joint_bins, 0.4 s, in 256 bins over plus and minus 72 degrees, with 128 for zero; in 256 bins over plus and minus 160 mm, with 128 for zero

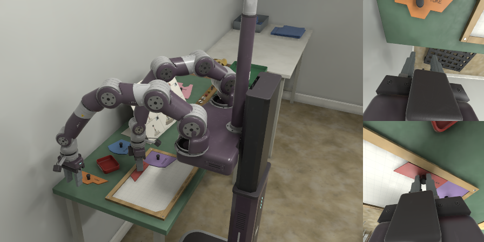R joints -44 52 27 82 1 19 6, 353 99 33, 0 0 -100, 61 -79 0, 16. L joints 20 52 25 66 0 37 -114, 512 355 90, 0 0 -100, -100 7 0, 42. Torso joints 805. Base. Camera -364 1255 1122, 34 -78 -53, -91 -41 1

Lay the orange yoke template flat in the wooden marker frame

128 128 128 128 128 128 128 115 128 128 128 128 128 128 128 113 128 128 128 128
